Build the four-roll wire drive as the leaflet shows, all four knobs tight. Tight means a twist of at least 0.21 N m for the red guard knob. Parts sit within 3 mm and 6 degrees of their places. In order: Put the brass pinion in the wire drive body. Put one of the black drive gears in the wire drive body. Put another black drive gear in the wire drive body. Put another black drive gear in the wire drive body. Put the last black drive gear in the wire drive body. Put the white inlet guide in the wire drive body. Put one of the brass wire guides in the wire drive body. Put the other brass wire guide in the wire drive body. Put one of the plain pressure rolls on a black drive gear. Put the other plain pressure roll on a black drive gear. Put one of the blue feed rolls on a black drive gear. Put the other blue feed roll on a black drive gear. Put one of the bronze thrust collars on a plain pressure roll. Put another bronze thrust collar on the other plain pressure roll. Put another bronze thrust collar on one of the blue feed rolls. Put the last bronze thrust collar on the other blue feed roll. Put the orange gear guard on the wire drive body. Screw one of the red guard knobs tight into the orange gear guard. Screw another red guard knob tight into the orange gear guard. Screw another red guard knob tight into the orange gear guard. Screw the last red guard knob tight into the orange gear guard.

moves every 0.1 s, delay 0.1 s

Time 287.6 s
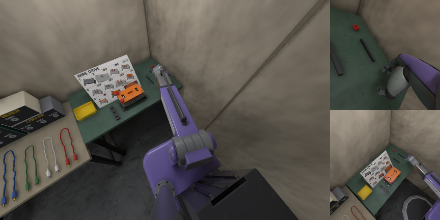C559 R496688450500600500545500589038t514521622i524574623m507574623r491531578l482532570e494633399

B505506500
R500499499 B513516500
B523527500
B532537499
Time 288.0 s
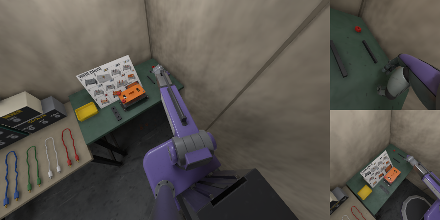C559 R495687450499600500545500590038t514521622i524574623m507574623r491531578l482532570e493633399

B537543499
B538546500
B538546500
B536541500
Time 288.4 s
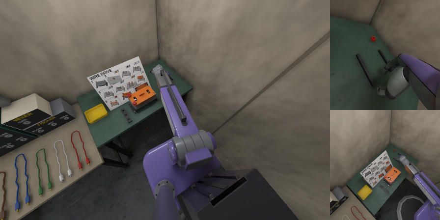C559 R496687449500600500545500589038t514521622i524574623m507574623r491531578l482532570e497633398

B530534500
B520524500
B510512499
hold
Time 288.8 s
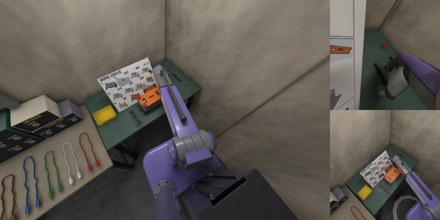C559 R497687449500600500545500589038t514521622i524574623m507574623r491531578l482532570e495633398

hold
hold
hold
hold
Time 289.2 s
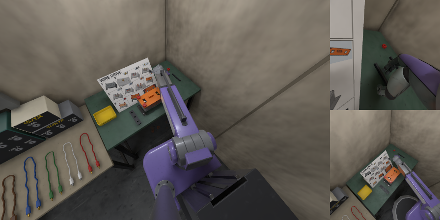C559 R496688449500600500545500589038t514521622i524574623m507574623r491531578l482532570e494633399

hold
R507497508500498500500
R515496519500496500500
R525495535500494500500
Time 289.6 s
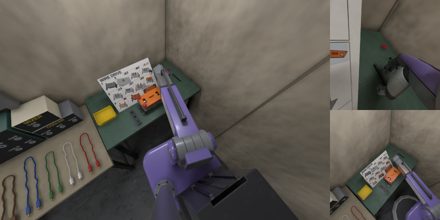C559 R499687454500600500542500591038t514521622i524574623m507574623r491531578l482532570e496633402

R531495548500491500500
R530497558500489500500
R524500562500489500500
R515504563501489500500
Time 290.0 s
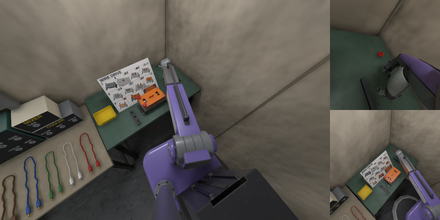C559 R510686477500600499529501596038t514521622i524574623m507574623r491531578l482532570e507632422

R507506561501490500500
R500507556501491500500
R496507548501492500500
R495509535501494500500
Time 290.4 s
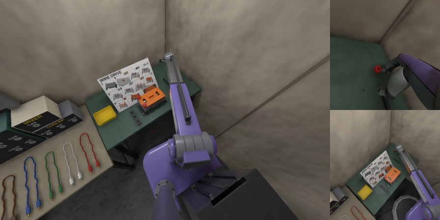C559 R510689496500600499518501598038t514521622i524574623m507574623r491531578l482532570e511635443

R496510522501496500500
R498507511
hold
hold
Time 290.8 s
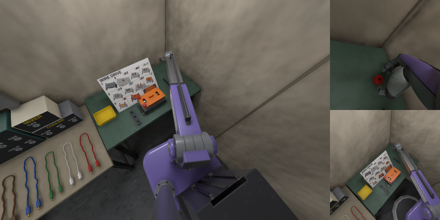C559 R509692502500600499515501599038t514521622i524574623m507574623r491531578l482532570e511638449

hold
hold
R500499499
R499499499
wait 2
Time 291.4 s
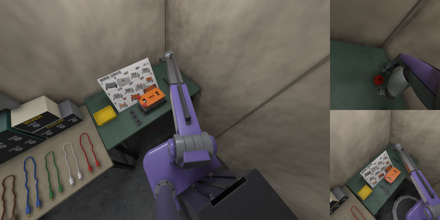C559 R509692502500600500515500599038t514521622i524574623m507574623r491531578l482532570e510638449

hold
R500505499
R500511499501499501500
R500514499
R501512499
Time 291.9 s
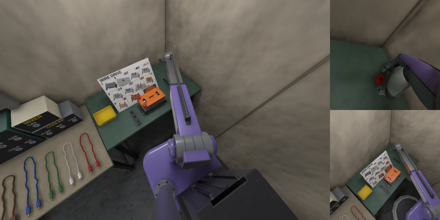C559 R508695502500600500514500599038t514521622i524574623m507574623r491531578l482532570e511642449

R501507499
hold
R500499499
hold
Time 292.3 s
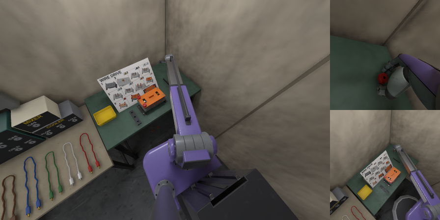C559 R508698502499600500514500599038t514521622i524574623m507574623r491531578l482532570e511644449

hold
Rt501503500i500498500m500496500
Rt501504500i500496500m500494500
Rt500504500m500494500
Rt500504500i500496500m500494500
Rt500504500i500496500m500494499
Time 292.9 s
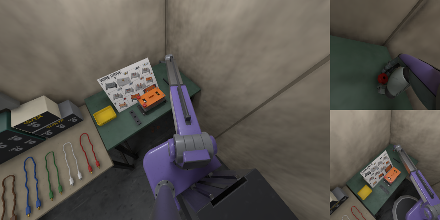C559 R508698502499600500514500599028t515525622i524569623m507567623r491531578l482532570e511644449

Rt500504500i500496500m500494499
Rt500499500i500496500m500499499
Ri500496500
Ri500496500
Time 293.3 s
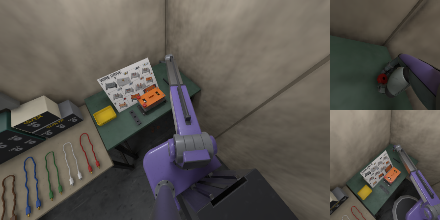C559 R508698502499600500514500599026t515525622i524565623m507565623r491531578l482532570e511644449

Rt500504499i500499500m499499500
Rt501512497i499497499m499495499r500499497l501500498
Rt502518495i499493498m499492497r500499496l502499496
Rt502519494i499491497m500491496r500499496
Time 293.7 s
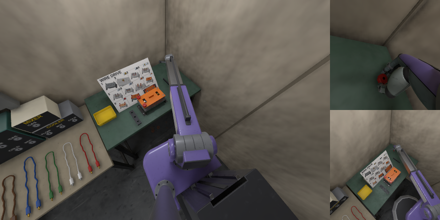C559 R508698502499600500514500599022t515528621i524565623m506564622r492530576l483531567e511644449

R501497498i499490498m500491497r500499496l502500496
R501489496500498499500r500499496l502500496
R502480491500493499500i498490498r500499496l501499496
R504472475499478500500r500499496l500499496
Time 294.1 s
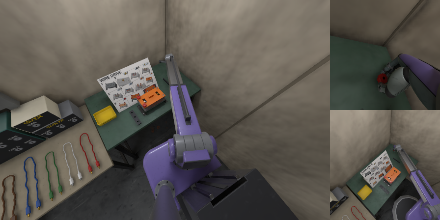C559 R509695501500600500510500599021t515528621i524564623m506564623r492529572l484531563e512641447

R508469458499464500500r500499496l500499496
R510466444500452500500r500499496
R511464438500446501500t502517495r500499496l501501498
R511465436499444501500
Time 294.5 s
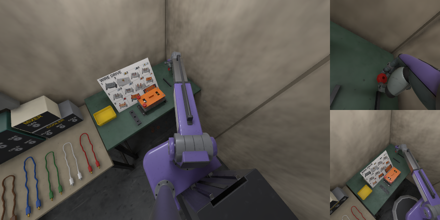C559 R512681479501600500446500584020t515528621i523564623m506562622r492528567l484530558e527630433

R510466437499443501500m500494497r500500497l500501499
R510470440499446501500
R509475445499451501500
R508483457498462501500i499489497r500501497
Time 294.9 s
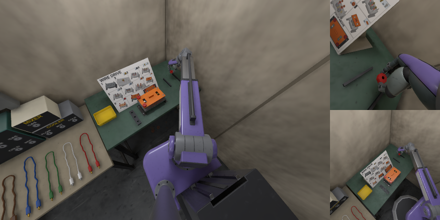C559 R516670456501600502405500532020t515528622i524564623m506562622r492528566l483531557e540620426

R505488471498474501500
R503493485498486501500
hold
hold
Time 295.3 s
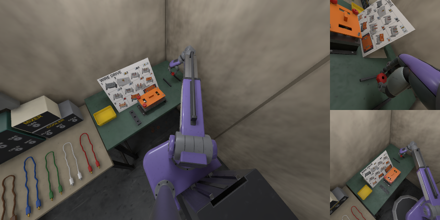C559 R517668451500600501401500515020t515528622i524564623m506562622r492529564l483531557e542617425

R500500499
R500500499499500500500
B500503500
B498512500
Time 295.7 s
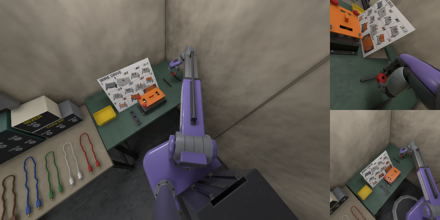C559 R517668451500600500401500515020t515528622i524564623m506562622r492529564l483531557e542617426

B496525500
B495538500
B493548500
B492556499
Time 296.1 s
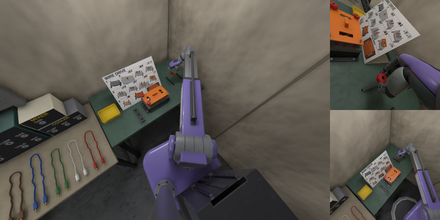C559 R516668451500600499401500515020t515528622i524564623m506562622r492529564l483531557e542617425

B491562499
B491564499
B490564500
B491560500
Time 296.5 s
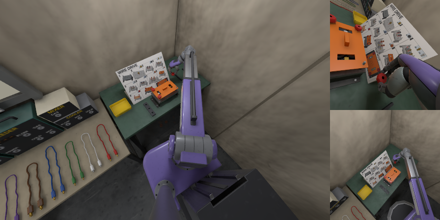C559 R517668451500600500401500515020t515528622i524564623m506562622r492529564l483531557e542617426

B492553500
B494545500
B495533500
B497520499
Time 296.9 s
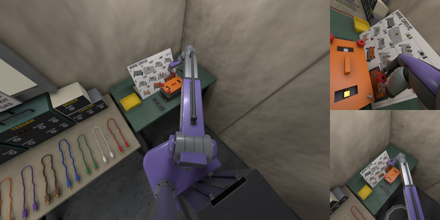C559 R517668451500600500401500515020t515528622i524564623m506562622r492529564l483531557e543617426

hold
hold
Rt503517494m500495498
hold
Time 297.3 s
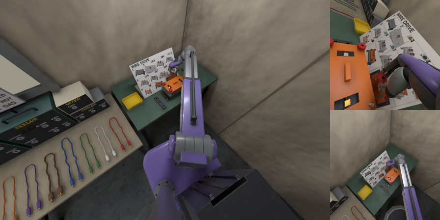C559 R517668451500600500401500515020t515528622i524564623m506562622r492529564l483531557e542617426

hold
hold
R508497499
R517495499500499500500
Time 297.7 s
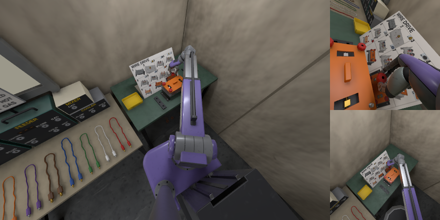C559 R519668451500600500401500515020t515528621i524565623m507562622r492529564l483531557e543617426

R528493498
R533493498
R531496498
R522501499
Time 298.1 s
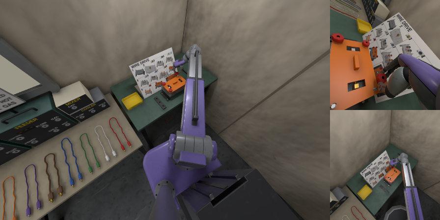C559 R529666451500600500401500514020t515528621i524565623m507562622r492529564l483531557e553616426

R512502499
hold
Rt504516495i497488497
hold
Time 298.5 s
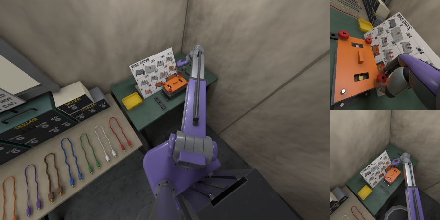C559 R532667451500600500401500514020t515528621i524565623m507562622r492529564l483531557e555616426

hold
R500500500
R500502501501500500500
R500503502t501516495
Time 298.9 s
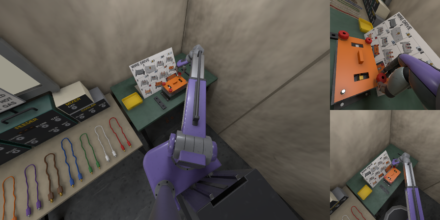C559 R532667451500600500401500514021t517528622i523565623m507562622r492529564l483531557e555616426

R500504501
R500505500
R500506499
R500506499
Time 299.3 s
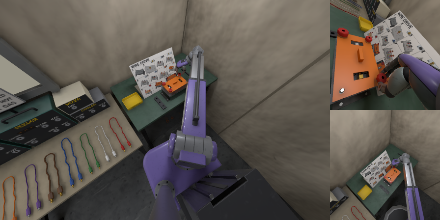C559 R532670451500600500401500514021t516528622i523565623m507562622r492529564l483531557e555618426

R500505499
R500504499
Rt500516495
R500499499
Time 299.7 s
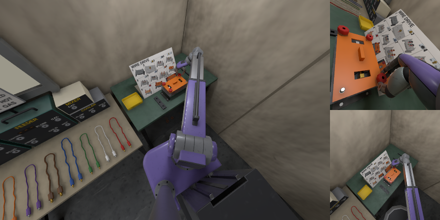C559 R532671451500600500401500514020t516528622i523565623m507562622r492529564l483531557e555620426

hold
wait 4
R500499499500501499500
R500499499500503499500t501520493i499486496m499494498
R500499499500504500500t501521493
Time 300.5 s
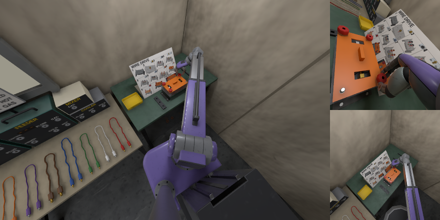C559 R532671451500600500401500515020t515528622i523565623m506562622r492529564l483531557e555620426

R500499499500506500500m500493498
R501499499500516500500
R501499499500528500500
R501500499501544500500t504521493
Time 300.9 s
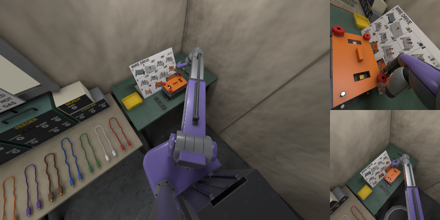C559 R532671451500600500404500530020t513528622i525564623m507562622r492529564l483531557e554620420

R501500499501556499500
R501500499501562499500
R501500498501562500500
R501500498501561500500
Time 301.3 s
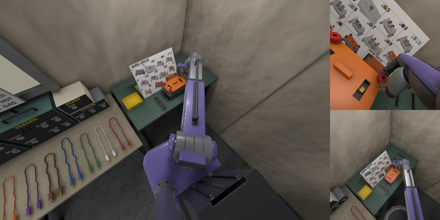C559 R533671451500600499458501591020t513529622i525564623m507563623r492529564l483531557e544619403

R501500498501561499500t506520493i497486496m499492497
R500500498501560499500
R499500498501560499500
R499500498501561499500
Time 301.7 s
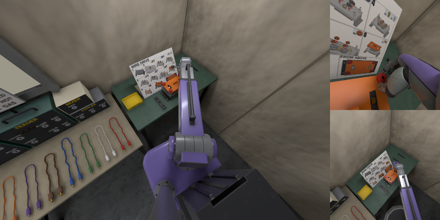C559 R533671451499600500527501596020t514529622i524564623m506562623r492529564l483531557e527619398

R499500498500563498500
R499500499500564499500
R499500499500563499500
R499500499499564499500
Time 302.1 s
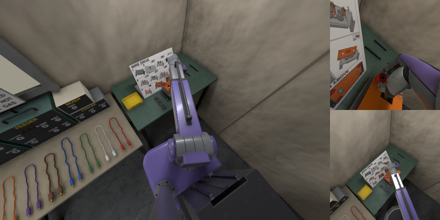C559 R533671450499600501589500545020t515528622i524564623m506562622r492529564l483531557e511620411

R499500500499563499500
R499500500499555499500
R499500500499544500500
R500499500498528500500
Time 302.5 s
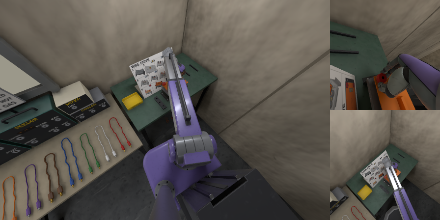C559 R532671450501600502595500469020t514528622i524564623m506562622r492529564l483531557e508620431

R500499500
R500500500499504500500
hold
hold
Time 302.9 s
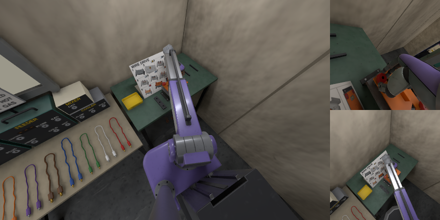C559 R532671450501600501588499452020t514529622i524564623m506562622r492529564l483531557e508620435

R506500499499500501500t503513496i498491498m500496498r500500499
R512500498499499501500t501502500i500498500m500499500r500500499
R515500502500496501500t500501500i500501500m500501500r499500500l499500500
R516500506500493500500t501503499i501504500r499500500l499500500
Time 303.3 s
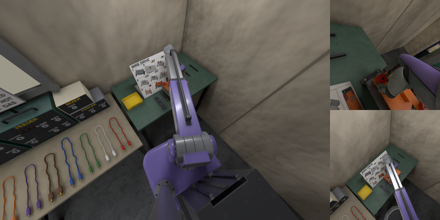C559 R534671450500600500588500453024t512522623i524562623m506561622r492529564l483531557e512620434

R517501507500492500500t503506499m500503500r500500499l501500500
R519501503500491500500t504508499i500503500r501500500l501500500
R517501496500488500500t503509498i500504500m500504500
R513499490500484499500t500510497i500503500
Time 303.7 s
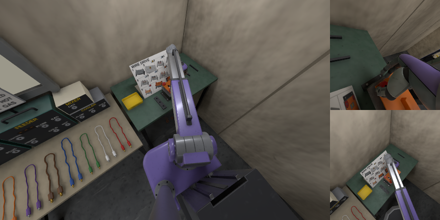C559 R540672452499600500593501463033t516517623i524567623m506564622r492529565l483531556e516620433

R507499487500481499500t497509497
R501499487500480500500t494507498
R494499489500479500500t492502500
R488500492500479500500t492498501
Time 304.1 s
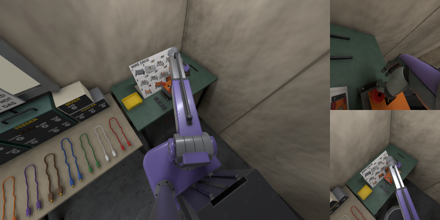C559 R542671449499600500599501486022t518531619i524569623m506567622r493529565l483531556e516620422

R484500497500479500500t493494502
R483501503500479500500t496490502
R485501509501479500500t499488503
R487501514501479500500t502488503
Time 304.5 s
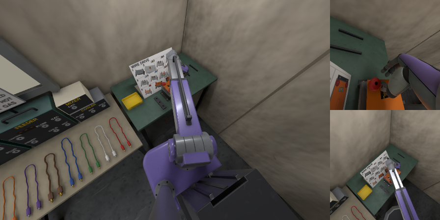C559 R537671448499600499599501514022t508531619i524569623m506567622r493529565l483531556e513620416

R491500518501479500500t506490503
R496500520500479500500t509495502
R503500518500480500500t510500501
R508499515501480500500t508504500
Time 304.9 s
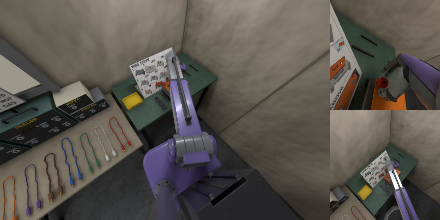C559 R534672455500600499591501541038t511515623i524569623m506567622r493529565l483531556e514620416

R512499510501480500500t505507499
R513499504501480501500t502508499
R512499497501480501500t499509498
R511499492501479500500t495509498
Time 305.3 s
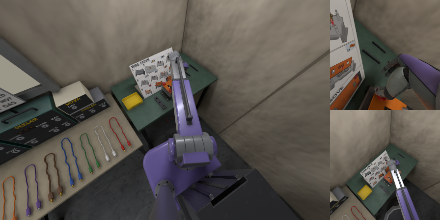C559 R538672459499600499577501564034t522519623i524569623m506567622r493529565l483531556e522620412

R506500488500480500500t493505499
R501500485500479500500t491499500
R494501485500479500500t490494501
R488501487501479500500t490489503
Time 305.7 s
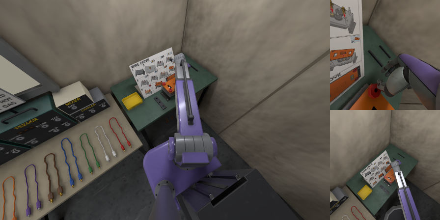C559 R539671455500600499557501582017t518536618i524569623m506567622r493529565l483531556e527620404

R483501491500480501500t494485504
R480501496500480501500t499483504
R480501502500480501500t504485503
R481500507500480500500t508492502
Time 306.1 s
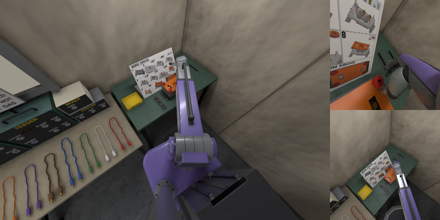C559 R533672453500600499532501595032t505521621i524569623m506567622r493529565l483531556e528620401

R486500512500480501500t509498501
R492500515501480501500t508504500
R499500514501479501500t505506500
R503499512501479500500t503510499
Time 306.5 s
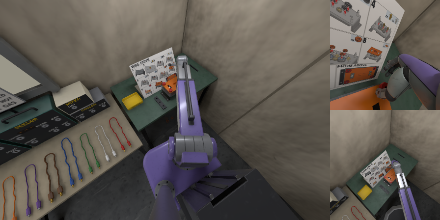C559 R528672458500600500506500600041t516512623i524569623m506567622r493529565l483531556e531620406

R508500509500480501500t499512498
R512500505500480501500t495513498
R514500498500479501500t493510498
R514500491500479500500t491503500
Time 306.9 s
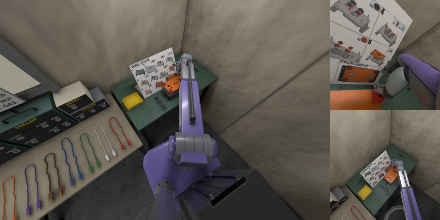C559 R531672461500600500479500598024t524528620i524569623m506567622r493529565l483531556e540620410

R509501485500479500500t489496501
R504501481500479500500t490491502
R497501479500480501500t493487503
R491500480500480501500t498486503
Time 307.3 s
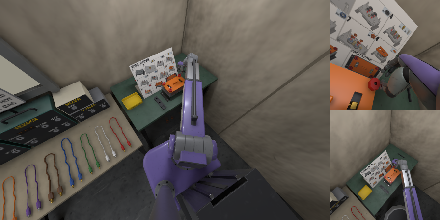C559 R533672456500600500453500588020t510532619i524569623m506567622r493529565l483531556e546620408

R485500484499480501500t502489502
R481500489499479500500t506494502
R480500495500480500500t508499501
R481499502500480500500t506503500
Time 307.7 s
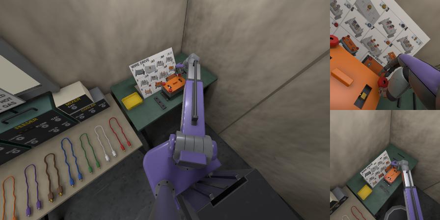C559 R527672451500600500430500572037t510515622i524569623m506567622r493529565l483531556e545620409

R485499508500480501500t506507499
R489499512499480501500t503510499
R496500515500480501500t499512499
R503500516500480500500t495510499
